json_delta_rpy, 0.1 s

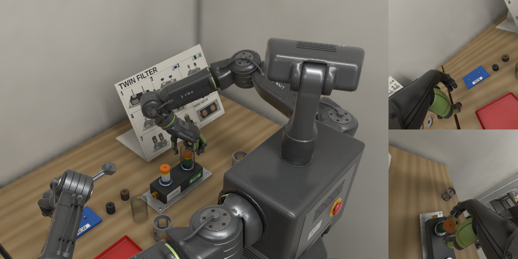R 461 -132 952, 0 1 -100, -67 -74 0, 56, tips 15 11 125, 24 83 126, 6 82 126, -10 41 66, -21 40 59. L 443 316 1023, 0 0 -100, -100 1 0, 35, tips 15 -22 124, 24 -72 125, 7 -72 126, -10 -40 66, -21 -39 60. Base. Camera -261 610 1862, 53 -57 -62, -73 -69 1

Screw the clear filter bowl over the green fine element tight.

{"right": {"rotation": {"roll": -0.1, "pitch": -0.1, "yaw": 11.5}, "little": {"little_x": -0.4, "little_y": -1.1, "little_z": 0.8}}}
